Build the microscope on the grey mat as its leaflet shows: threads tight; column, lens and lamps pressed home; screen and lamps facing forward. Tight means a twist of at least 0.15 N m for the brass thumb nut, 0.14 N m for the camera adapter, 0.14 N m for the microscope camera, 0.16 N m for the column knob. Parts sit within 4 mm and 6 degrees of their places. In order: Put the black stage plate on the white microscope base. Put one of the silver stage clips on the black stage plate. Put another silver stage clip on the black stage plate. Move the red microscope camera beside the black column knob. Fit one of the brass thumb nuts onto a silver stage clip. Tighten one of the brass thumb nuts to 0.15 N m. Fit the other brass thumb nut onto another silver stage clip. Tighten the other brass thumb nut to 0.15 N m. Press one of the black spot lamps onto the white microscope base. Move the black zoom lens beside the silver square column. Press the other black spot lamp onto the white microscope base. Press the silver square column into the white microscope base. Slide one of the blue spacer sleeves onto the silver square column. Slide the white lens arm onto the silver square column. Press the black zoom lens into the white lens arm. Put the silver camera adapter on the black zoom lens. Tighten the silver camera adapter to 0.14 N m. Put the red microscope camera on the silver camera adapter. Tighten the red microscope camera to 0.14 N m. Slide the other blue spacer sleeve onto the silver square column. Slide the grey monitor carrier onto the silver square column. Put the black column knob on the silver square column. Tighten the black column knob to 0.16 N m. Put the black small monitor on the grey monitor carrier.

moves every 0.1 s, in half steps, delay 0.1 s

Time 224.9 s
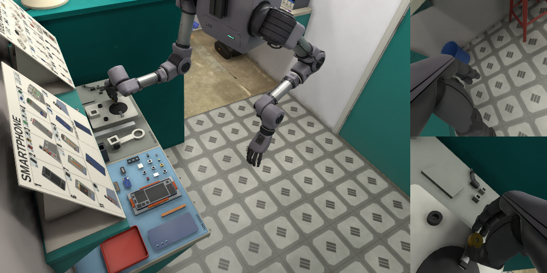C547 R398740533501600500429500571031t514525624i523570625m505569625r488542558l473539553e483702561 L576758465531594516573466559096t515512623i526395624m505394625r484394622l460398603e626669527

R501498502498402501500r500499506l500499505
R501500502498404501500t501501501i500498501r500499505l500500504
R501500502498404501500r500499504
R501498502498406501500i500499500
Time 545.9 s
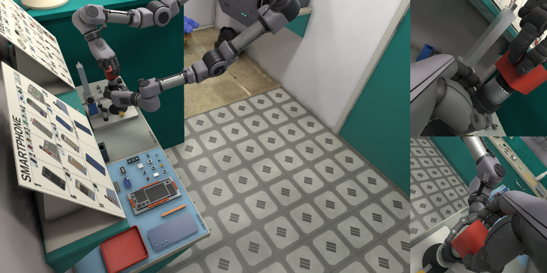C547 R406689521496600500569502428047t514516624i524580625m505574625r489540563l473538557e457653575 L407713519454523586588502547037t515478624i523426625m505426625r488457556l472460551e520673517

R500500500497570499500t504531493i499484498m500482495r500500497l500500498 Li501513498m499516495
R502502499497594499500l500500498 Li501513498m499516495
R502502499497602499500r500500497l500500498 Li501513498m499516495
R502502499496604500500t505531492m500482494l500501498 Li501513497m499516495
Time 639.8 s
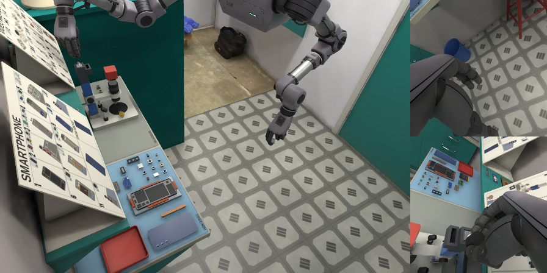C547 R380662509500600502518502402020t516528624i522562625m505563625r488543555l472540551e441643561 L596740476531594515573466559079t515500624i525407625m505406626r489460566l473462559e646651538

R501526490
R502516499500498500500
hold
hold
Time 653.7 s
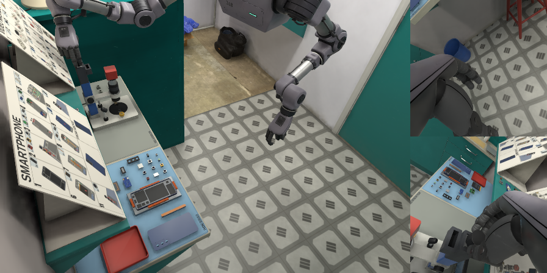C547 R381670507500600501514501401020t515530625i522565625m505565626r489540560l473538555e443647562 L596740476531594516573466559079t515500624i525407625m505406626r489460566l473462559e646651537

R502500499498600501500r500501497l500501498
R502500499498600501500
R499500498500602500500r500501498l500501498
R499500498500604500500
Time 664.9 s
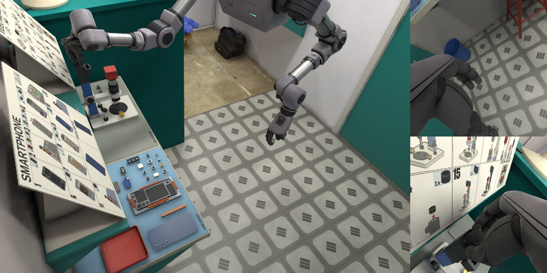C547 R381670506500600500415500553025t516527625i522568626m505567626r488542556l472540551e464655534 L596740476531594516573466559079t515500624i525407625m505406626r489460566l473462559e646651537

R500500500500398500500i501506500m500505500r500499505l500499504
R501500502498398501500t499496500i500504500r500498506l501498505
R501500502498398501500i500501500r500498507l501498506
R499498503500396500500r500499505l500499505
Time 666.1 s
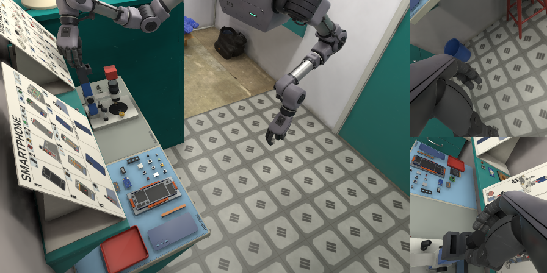C547 R381671507499600500521501402035t515522625i523572626m505572626r489540566l473538559e442646561 L596740476531594516573466559079t515500624i525407625m505406626r489460566l473462559e646651537

R500498500499426498500t500506500i499494500m500494500
R500500500500436500500t500506500i499494500m500494500
R498498501500446500500t500505500i499493500m500494500
R500496500500466500500t500500499i499493499m500496499
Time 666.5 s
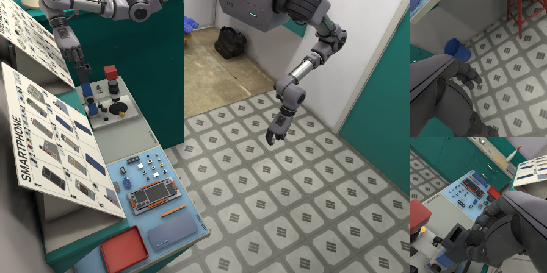C547 R380670507500600499565499424024t515527625i522566626m505566626r489540566l473538559e437627549 L596740476531594515573466559079t515500624i525407625m505406626r489460566l473462559e646651538

Rt500505499i500496499
Rt500511497i500495498m500497498r500500498l500500498
Rt501516496i500495498m500495498r500500497
R500500500t501514496i500494498l500500497
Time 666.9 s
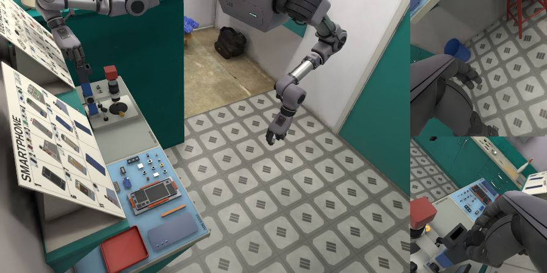C547 R380670507500600499569499427021t515528624i522565626m505565626r489540564l473538558e436624548 L596740476531594516573466559079t515500624i525407625m505406626r489460566l473462559e646651538

R500500500502504499500t501510497m500495498r500500497
R499500498502524499500t501509498r500500497l500500498
R500500500500546500500l500500498
R501500502498556501500t501510498r500500497l500500498
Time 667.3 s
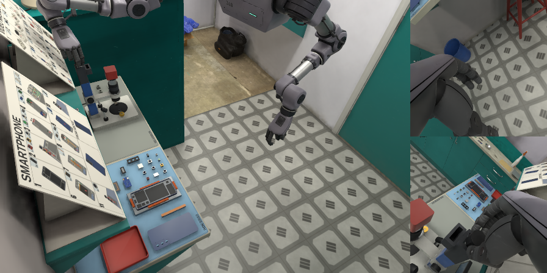C547 R380670507500600500555500416021t515528624i522564625m505564625r489540560l473538556e438633552 L596740476531594516573466559079t515500624i525407625m505406626r489460566l473462559e646651537

R500500500500570500500t501512497m500495498l500500498
R500500500500586500500t502513497m500494498r500501497l500501498
R502500499500598500500t502514496i499493498l500501498
R502500499498602501500r500501498l500501498
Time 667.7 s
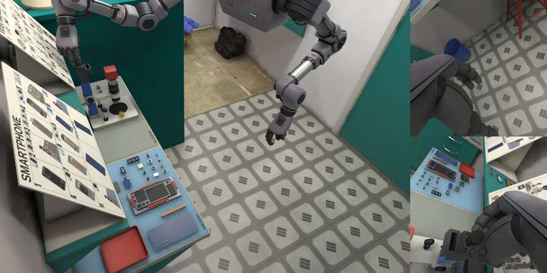C547 R381670507500600501495501400021t515529624i522565625m505565626r488541557l473538553e446651564 L596740476531594516573466559079t515500624i525407625m505406626r489460566l473462559e646651538

R500500500498602501500m500493497r500501499
R500500500500602500500r500501499l500501499
R500500500500604500500
R499500498500602500500
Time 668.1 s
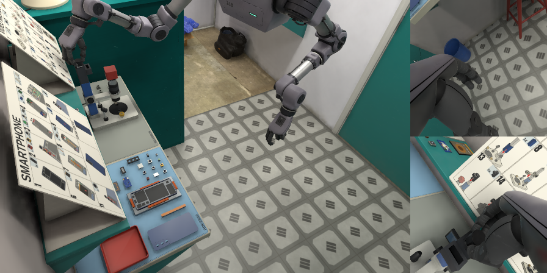C547 R381670507500600499427500432021t515529624i522565626m505565625r488542556l472539551e457662561 L596740476531594515573466559079t515500624i525407625m505406626r489460566l473462559e646651538

R499500498502602499500
R502500499502604499500
R502500499503604501500
R500500500504602500500
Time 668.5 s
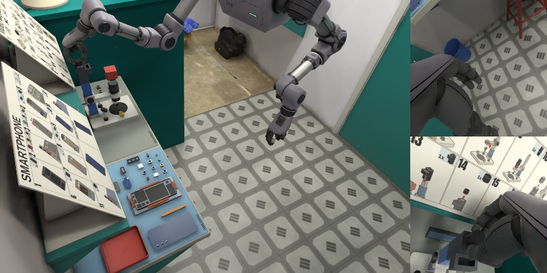C547 R381670506500600498400500503021t515530624i522565626m505565625r488542556l472539551e465662544 L596740476531594515573466559079t515500624i525407625m505406626r489460566l473462559e646651538

R499500498503602498500
R499500498503604498500
R502500499503602498500t500506499i500496499m500497499
R500500500502602499500t500501500i500501500m500500501
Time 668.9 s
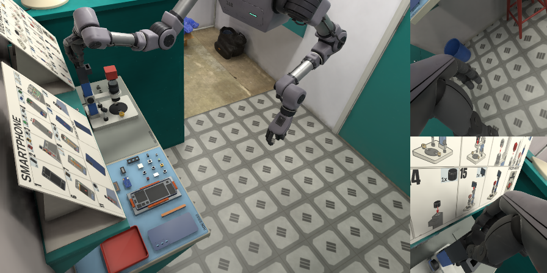C547 R380671506500600499430501571021t516529624i522565626m505565625r488542556l472539551e462650531 L596740476531594515573466559079t515500624i525407625m505406626r489460566l473462559e646651538

R500500500502556499500t500499500m500501500
R502500499500472500500i500501500
R503502501500416500500t501500500i500501500m500501499
R503500501500400500500t500499500i500501500m500501500
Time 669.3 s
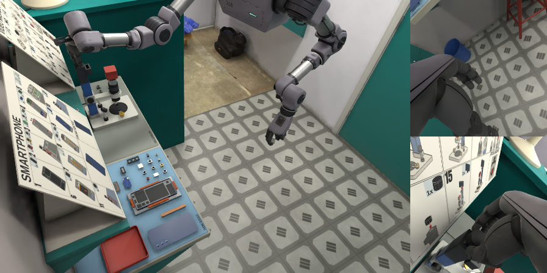C547 R381671506501600500427501569024t516528624i522567626m505566625r488542556l472539551e462651532 L596740476531594516573466559079t515500624i525407625m505406626r489460566l473462559e646651537

R500500500500396500500t500495500i500505500m500505500
R500500500498398501500i501505500m500506500r500499505l500499504
R501500502498396501500m500504500
R501498502498398501500i500501500r500499505l500499505
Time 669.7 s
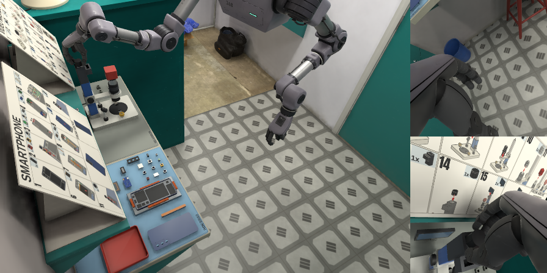C547 R381671506501600500400501497034t516523624i523572626m505572625r488541560l473539554e465662544 L596740476531594516573466559079t515500624i525407625m505406626r489460566l473462559e646651537

R499498503498398501500t499499500i500499500r500499505l500499504
R499500503498400501500r500499505l500499504
R501500502499398498500
R500500500499398498500
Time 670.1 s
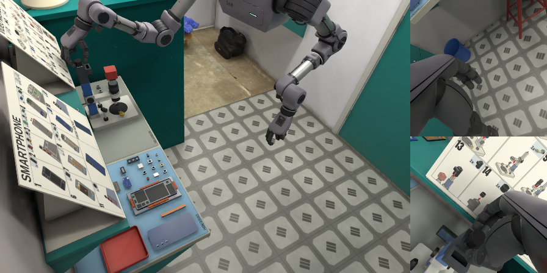C547 R381671507500600501430500428035t515522624i523572626m505572625r489540565l473537559e457662561 L596740476531594516573466559079t515500624i525407625m505406626r489460566l473462559e646651537

R497498502499396498500
R498498504498398497500
R499498503498398497500
R498498501499398498500
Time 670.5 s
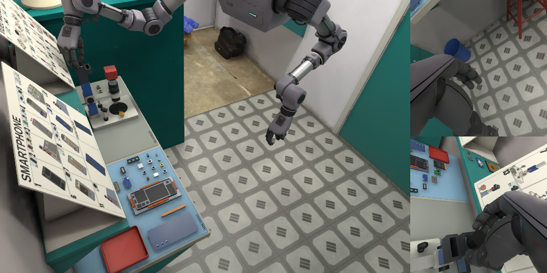C547 R381671507499600501502501400035t515522624i523572626m505572625r489540566l473537559e445651564 L596740476531594516573466559079t515500624i525407625m505406626r489460566l473462559e646651537

R496498500499410498500t500504500i500495500m500496500
R497498499499426498500t500505500i499493500m500495500
R500498500500438500500t500505500m500495500
R500498500500446500500t500505500i499493500m500495500
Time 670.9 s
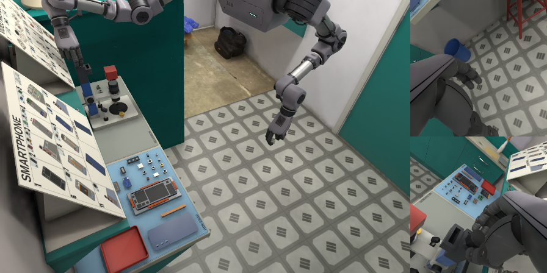C547 R380671507500600500557500418025t515527624i522566626m505567625r489540566l473537559e438633552 L596740476531594516573466559079t515500624i525407625m505406626r489460566l473462559e646651538

R500498500500466500500t500504500i500498499m500495500
Rt500499500m500495500
Rt500502500i500495499m500499500
Rt500507498i499493499m500497498
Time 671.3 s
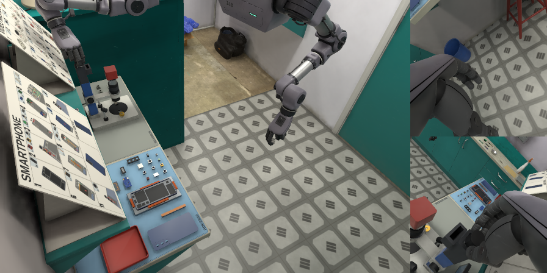C547 R380670507500600499569500427023t515526625i522565626m505564626r489540566l473537559e436624547 L596740476531594516573466559079t515500624i525407625m505406626r489460566l473462559e646651538

R501500502502504499500t501512497i499492499m500496498r500500497l500500497
R498500501500524500500
R498500501500546500500r500500497
R501502502500556500500i499492497m500495498r500500497l500500498
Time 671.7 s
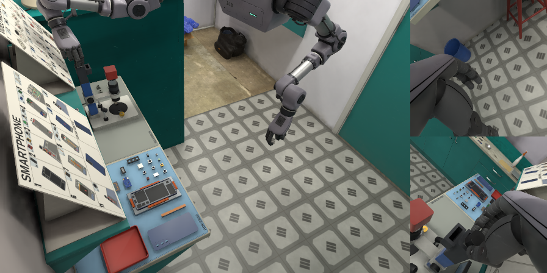C547 R380670507500600500554500416021t515528624i522564626m505564625r489540563l473537557e438634552 L596740476531594516573466559079t515500624i525407625m505406626r489460566l473462559e646651537

R500502500500568500500t502511497i499491497l500500498
R501500502500586500500t502513497m500494498r500500497l500500498
R501500502500600500500m500494498r500501497l500500498
R500500500498602501500l500501498
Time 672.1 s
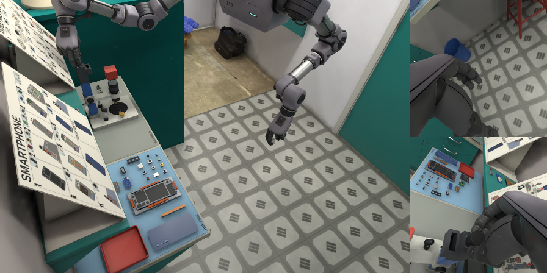C547 R381670507500600501497501400021t514529624i522564626m505564625r489540559l473537554e445651564 L596740476531594516573466559079t515500624i525407625m505406626r489460566l473462559e646651538

R500502500498604501500r500501497l500501498
R502502499500602500500
R500500500500604500500
R500502500500604500500t503513496r500501499l500501499
